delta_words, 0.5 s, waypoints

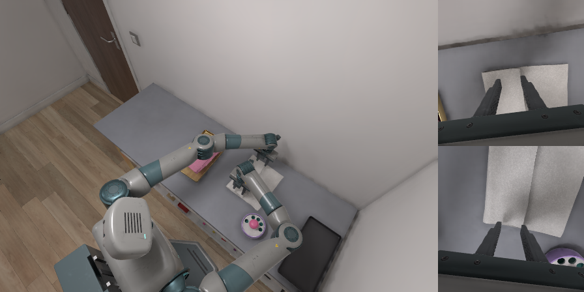R 95 1221 529, -6 100 5, 79 7 -61, 46. L 244 1222 712, 1 99 13, 79 7 -61, 46. Base. Camera 1283, -1 83 56, 100 1 0

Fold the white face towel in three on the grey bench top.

R left 1 away 2 tipaway 0 L left 2 away 1 tipaway 0 B506475497
